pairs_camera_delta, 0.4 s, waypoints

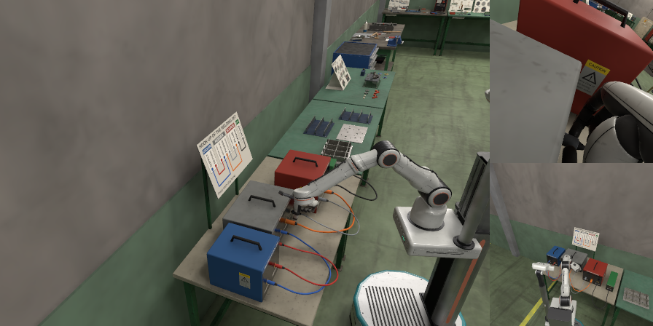R 289 284 1926, -13 78 61, 49 -49 72, 5, tips 24 47 154, 26 82 156, 9 65 89, -14 61 79, -31 60 72. Base. Camera 1318, -3 -85 -52

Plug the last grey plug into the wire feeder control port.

position x=-4 y=-1 z=+1 rotation rx=+0.0 ry=-0.2 rz=+0.0 grip=-5 thumb thumb_x=+3 thumb_y=+20 thumb_z=-9 index index_x=+4 index_y=-19 index_z=-11 middle middle_x=+0 middle_y=-1 middle_z=+0 ring ring_x=+0 ring_y=+0 ring_z=+0 little little_x=+1 little_y=+0 little_z=+0 | base forward=+0 left=+0 turn_left=+0.0
